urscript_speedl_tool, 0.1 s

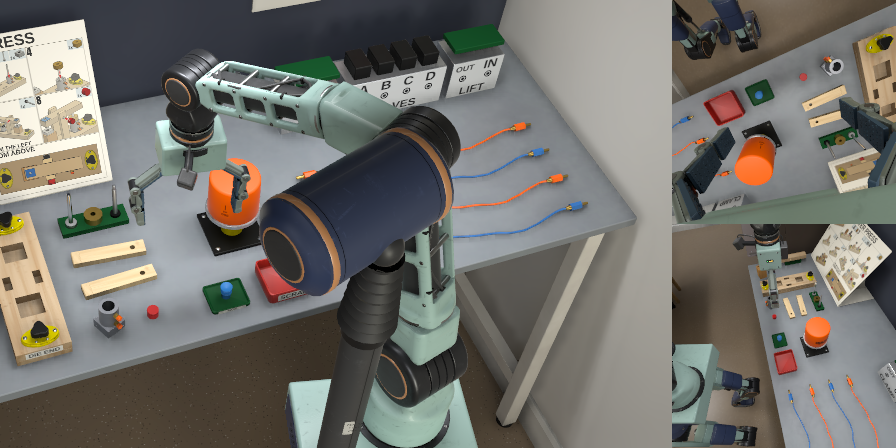R -71 1341 1142, 0 100 -1, -96 -1 -27, 138. Base. Camera 2427, 9 76 65, 99 -12 0

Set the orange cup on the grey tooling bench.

speedl(in_tool([-0.184, -0.146, 0.045, -0.01, 0.03, -0.16]), a=5)
rq_move(0)
set_base([0.000, 0.000, 0.00])
